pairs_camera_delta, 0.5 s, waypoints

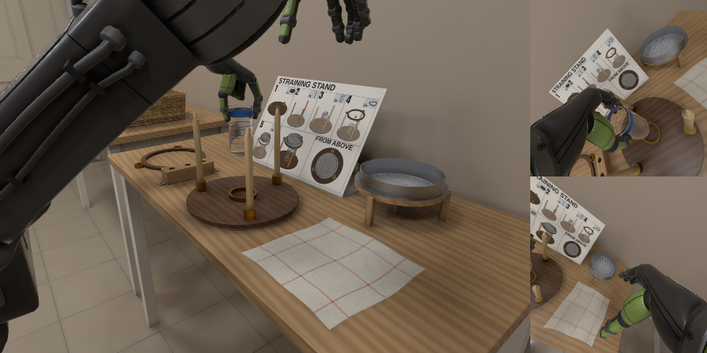R 76 -211 520, 1 93 37, 82 -22 53, 96, tips 15 -12 123, 21 106 124, 4 106 125, -13 107 122, -28 104 102. L -57 -144 806, 1 92 38, -84 21 -50, 51, tips 15 -13 124, 24 -79 125, 7 -79 125, -10 -42 56, -22 -42 51. Base. Camera 395, -1 -93 -38

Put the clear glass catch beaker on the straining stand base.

R: position x=+0 y=+0 z=+1 rotation rx=+0.0 ry=+0.0 rz=-0.1 | L: position x=+0 y=+74 z=+30 rotation rx=-0.2 ry=+0.0 rz=-0.1 grip=-15 thumb thumb_x=+1 thumb_y=-14 thumb_z=-2 index index_x=-1 index_y=+9 index_z=-1 middle middle_x=+0 middle_y=+8 middle_z=-2 ring ring_x=+0 ring_y=+0 ring_z=+1 little little_x=+1 little_y=+0 little_z=+0
